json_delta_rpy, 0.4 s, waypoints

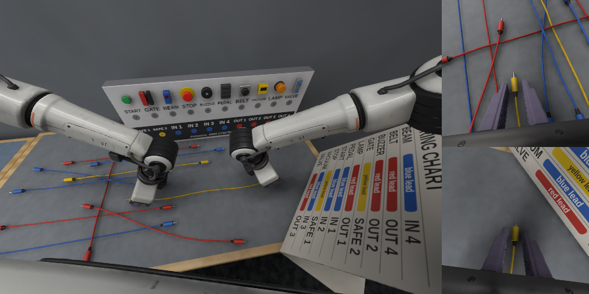R 440 -149 22, 20 -50 -84, -93 -37 0, 26. L 321 295 20, -8 54 -84, 99 14 -1, 26. Base. Head 6 49. Camera 147 8 506, 65 7 -76, 10 -99 0

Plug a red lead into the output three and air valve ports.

{"right": {"position": {"x": -50.1, "y": 30.0, "z": 32.8}, "rotation": {"roll": 0.2, "pitch": 0.1, "yaw": -4.6}, "grip": 0.17}, "left": {"position": {"x": -6.9, "y": 28.9, "z": 33.3}, "rotation": {"roll": -0.1, "pitch": -0.2, "yaw": -2.9}, "grip": 0.17}, "base": {"forward": 0.1, "left": 0.0, "turn_left": 0.0}}
